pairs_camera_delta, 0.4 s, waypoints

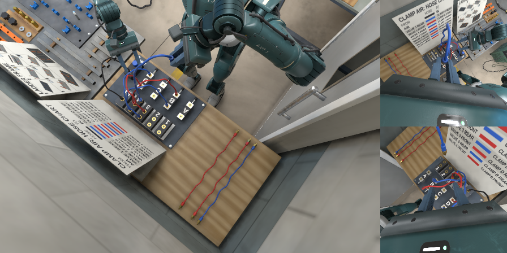R -223 -231 952, 23 72 66, -93 37 -7, 44. L -41 -183 665, -57 21 80, -11 -98 18, 14. Base. Camera 1208, 0 -19 -98

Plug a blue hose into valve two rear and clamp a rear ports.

R: position x=+0 y=+0 z=+0 | L: position x=-11 y=-24 z=-3 rotation rx=-0.5 ry=-2.0 rz=+4.1 grip=-14 | base forward=+0 left=+0 turn_left=+0.0
